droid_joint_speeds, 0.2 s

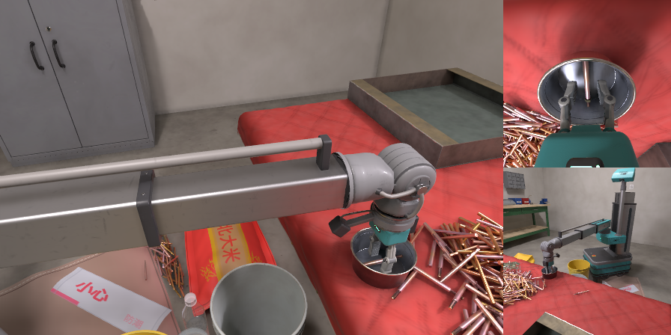R joints -42 264 243 0 -90 -3, 783 660 25, 0 0 -100, -70 71 0, 30. Torso joints 170. Camera 816 193 516, -45 69 -56, 85 53 -3

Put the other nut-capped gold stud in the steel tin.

[0.00, -0.001, -0.001, 0.00, 0.00, 0.00, 0.58, 0.061]
